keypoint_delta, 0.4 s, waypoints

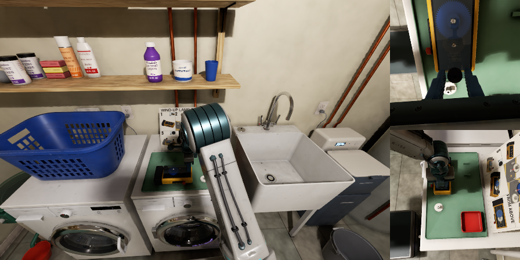R -35 623 547, 0 100 0, -11 0 99, 33. Base. Camera 718, 0 57 82, 100 0 0

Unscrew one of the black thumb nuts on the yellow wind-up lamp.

R500500500458500513542500486 B500500500
